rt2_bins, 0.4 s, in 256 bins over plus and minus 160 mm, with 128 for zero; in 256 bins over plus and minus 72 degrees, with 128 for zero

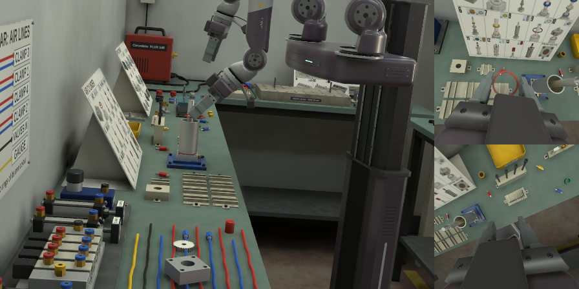R 336 -328 313, 23 -12 -97, -45 -89 0, 50. L 459 30 197, 64 -22 -73, -33 -94 -1, 57. Base. Camera 927 1858 543, -28 -93 -22, -96 26 9

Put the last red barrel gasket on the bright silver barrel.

0 128 128 128 128 128 128 120 114 63 166 128 128 108 128 128 128 128
